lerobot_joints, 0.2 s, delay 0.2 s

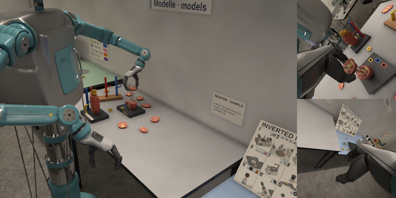R joints -11 70 -18 120 27 -47 51, 367 -370 180, 1 0 -100, 100 0 1, 65, tips 15 7 125, 21 87 126, 4 87 125. L joints 48 62 -67 78 108 -90 -135, 339 379 173, 7 -11 -99, 78 63 -1, 46, tips 15 -14 124, 21 -75 126, 5 -75 125. Torso joints 494. Base. Camera 590 -1065 750, -9 91 -41, 99 10 0
{"right_j1.pos": -11.2, "right_j2.pos": 70.4, "right_j3.pos": -18.2, "right_j4.pos": 120.3, "right_j5.pos": 27.1, "right_j6.pos": -46.5, "right_j7.pos": 50.9, "right_grip.pos": 68, "right_thumb_x.pos": 15.1, "right_thumb_y.pos": 6.7, "right_thumb_z.pos": 124.8, "right_index_x.pos": 21.0, "right_index_y.pos": 87.2, "right_index_z.pos": 125.6, "right_middle_x.pos": 4.2, "right_middle_y.pos": 87.2, "right_middle_z.pos": 125.3, "left_j1.pos": 47.9, "left_j2.pos": 61.7, "left_j3.pos": -66.9, "left_j4.pos": 77.8, "left_j5.pos": 107.6, "left_j6.pos": -89.9, "left_j7.pos": -134.8, "left_grip.pos": 48, "left_thumb_x.pos": 15.2, "left_thumb_y.pos": -14.0, "left_thumb_z.pos": 124.3, "left_index_x.pos": 20.9, "left_index_y.pos": -75.5, "left_index_z.pos": 125.9, "left_middle_x.pos": 4.9, "left_middle_y.pos": -75.1, "left_middle_z.pos": 125.3, "t1.pos": 494.0, "forward.pos": 0.0, "left.pos": 0.0, "turn_left.pos": 0.0}

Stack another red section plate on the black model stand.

{"right_j1.pos": -11.1, "right_j2.pos": 70.4, "right_j3.pos": -18.2, "right_j4.pos": 120.3, "right_j5.pos": 27.1, "right_j6.pos": -46.5, "right_j7.pos": 50.9, "right_grip.pos": 68, "right_thumb_x.pos": 15.2, "right_thumb_y.pos": 7.3, "right_thumb_z.pos": 124.8, "right_index_x.pos": 21.0, "right_index_y.pos": 86.5, "right_index_z.pos": 125.7, "right_middle_x.pos": 4.1, "right_middle_y.pos": 87.0, "right_middle_z.pos": 125.3, "left_j1.pos": 47.5, "left_j2.pos": 61.1, "left_j3.pos": -67.0, "left_j4.pos": 76.7, "left_j5.pos": 107.4, "left_j6.pos": -89.5, "left_j7.pos": -135.6, "left_grip.pos": 33, "left_thumb_x.pos": 15.0, "left_thumb_y.pos": -28.9, "left_thumb_z.pos": 122.3, "left_index_x.pos": 20.3, "left_index_y.pos": -67.3, "left_index_z.pos": 124.8, "left_middle_x.pos": 4.3, "left_middle_y.pos": -70.6, "left_middle_z.pos": 124.2, "t1.pos": 494.0, "forward.pos": 0.0, "left.pos": 0.0, "turn_left.pos": 0.0}
